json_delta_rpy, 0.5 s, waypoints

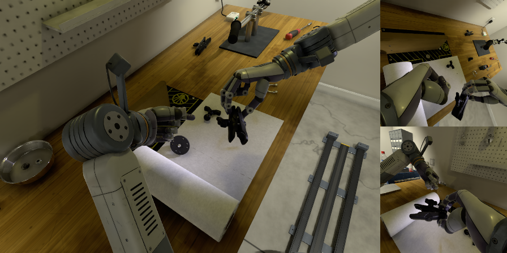R 522 -115 186, 7 61 -79, 89 33 33, 22, tips 13 28 124, 25 64 125, 7 65 125, -10 43 56, -22 42 51. L 591 -16 209, -54 -74 -41, -79 26 56, 0, tips 31 -53 83, 19 -38 121, 6 -44 75, -10 -40 66, -22 -39 60. Camera 388 234 560, 41 -51 -76, -82 -57 -6

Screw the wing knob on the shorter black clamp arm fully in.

{"right": {"position": {"x": -0.8, "y": 1.4, "z": 1.4}, "rotation": {"roll": 0.3, "pitch": -0.1, "yaw": 0.4}, "grip": 0.07, "thumb": {"thumb_x": 7.0, "thumb_y": 33.0, "thumb_z": -14.0}, "index": {"index_x": -3.5, "index_y": -18.3, "index_z": -6.9}, "middle": {"middle_x": -1.0, "middle_y": -13.0, "middle_z": -6.0}, "ring": {"ring_x": -0.3, "ring_y": 0.4, "ring_z": -0.2}, "little": {"little_x": 0.5, "little_y": -0.3, "little_z": 0.5}}, "left": {"position": {"x": -53.4, "y": -43.5, "z": -3.7}, "rotation": {"roll": 2.1, "pitch": -7.0, "yaw": 7.3}, "thumb": {"thumb_x": -7.2, "thumb_y": 6.8, "thumb_z": -2.1}, "index": {"index_x": -1.7, "index_y": -10.5, "index_z": 4.1}, "middle": {"middle_x": 0.3, "middle_y": 0.1, "middle_z": 0.6}, "ring": {"ring_x": 0.0, "ring_y": 0.0, "ring_z": -0.1}, "little": {"little_x": 0.1, "little_y": 0.6, "little_z": 0.7}}}
